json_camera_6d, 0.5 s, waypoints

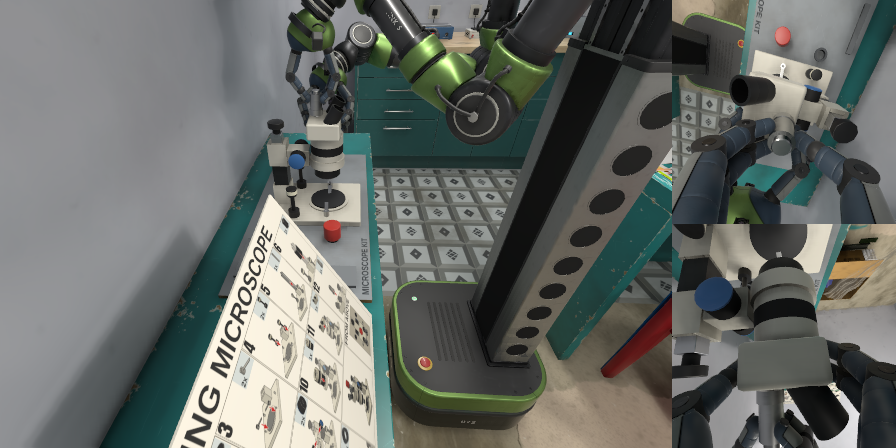R -24 -238 735, -5 95 -29, 100 4 -4, 65, tips 0 -41 145, 12 42 147, -12 41 146. L -45 -274 679, 2 77 63, -99 8 -8, 16, tips 0 17 145, 12 -17 146, -12 -16 146. Base. Camera 1279, -2 -79 -62
{"right": {"position": [-0.024, -0.238, 0.735], "rotation": [0.031, 0.295, 0.955, 0.998, 0.036, -0.044], "gripper": 0.065, "thumb": [0.000, -0.041, 0.145], "index": [0.012, 0.042, 0.147], "middle": [-0.012, 0.041, 0.146]}, "left": {"position": [-0.045, -0.274, 0.679], "rotation": [0.112, 0.630, -0.769, -0.994, 0.083, -0.077], "gripper": 0.016, "thumb": [0.000, 0.017, 0.145], "index": [0.012, -0.017, 0.146], "middle": [-0.012, -0.016, 0.146]}, "base": [0.000, 0.000, 0.000]}

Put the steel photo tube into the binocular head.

{"right": {"position": [-0.024, -0.234, 0.738], "rotation": [0.035, 0.290, 0.956, 0.998, 0.031, -0.046], "gripper": 0.050, "thumb": [0.000, -0.007, 0.135], "index": [0.012, 0.014, 0.141], "middle": [-0.012, 0.013, 0.141]}, "left": {"position": [-0.046, -0.272, 0.682], "rotation": [-0.308, 0.607, -0.733, -0.951, -0.186, 0.245], "gripper": 0.002, "thumb": [0.000, 0.005, 0.141], "index": [0.012, -0.008, 0.143], "middle": [-0.012, -0.006, 0.143]}, "base": [0.000, 0.000, 0.000]}
